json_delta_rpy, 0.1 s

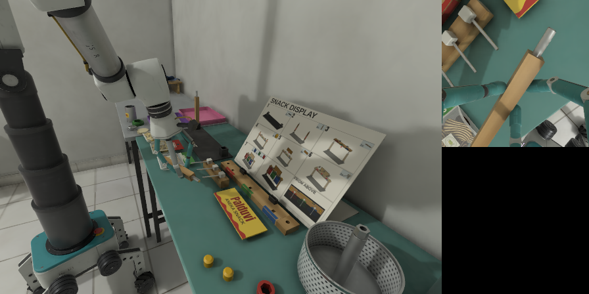R 312 -439 83, 25 2 -97, -97 -1 -25, 26, tips 0 -19 199, 18 10 199, -17 10 199. Base. Camera 29 -911 441, 62 65 -45, 74 -67 4

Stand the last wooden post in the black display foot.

{"arm": {"position": {"x": 8.7, "y": 2.9, "z": 6.9}, "rotation": {"roll": -2.2, "pitch": -2.6, "yaw": 2.6}, "grip": 0.07}}
